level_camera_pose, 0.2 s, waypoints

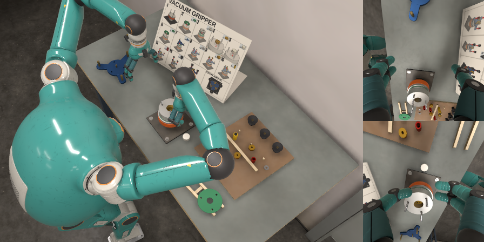R 4 1130 691, 0 100 1, -59 1 -81, 41, tips 0 -30 129, 12 28 131, -12 28 131. L -161 1114 907, 0 100 0, 76 0 64, 116, tips 0 67 145, 12 -66 147, -12 -66 146. Base. Camera 1284, 0 86 51, 100 0 0
R501783423500600501441501419041t500500500i500500500m500500500 L460779477500600500576500564116t500500500i500500500m500500500 B500500500

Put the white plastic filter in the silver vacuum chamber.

R504802419500600501431501428041t500499500m500500499 L460778477500600500576500564116m500500501
